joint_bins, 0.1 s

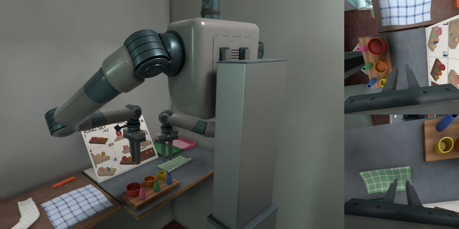R joints 17 14 -35 99 21 -104 46, 496 -130 56, 0 0 -100, 15 99 0, 29. L joints 53 29 -87 111 55 -87 -1, 464 94 129, 0 0 -100, 99 13 0, 26. Torso joints 942. Base. Camera -494 591 658, 76 -59 -26, -61 -79 -2

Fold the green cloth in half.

129 128 124 128 129 128 122 58 128 128 128 128 128 128 128 52 128 128 128 128
